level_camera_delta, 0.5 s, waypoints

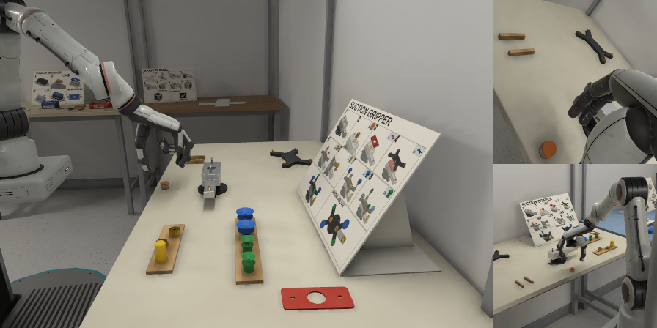R -254 322 991, 2 100 1, 84 -2 54, 80, tips 21 16 176, 34 117 178, 9 116 178, -14 57 94, -30 55 84. Base. Camera 1253, -1 31 95, 100 2 0

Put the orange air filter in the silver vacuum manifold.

R496511501500500500466t500518500i500485500m500483500r500500499l500500500
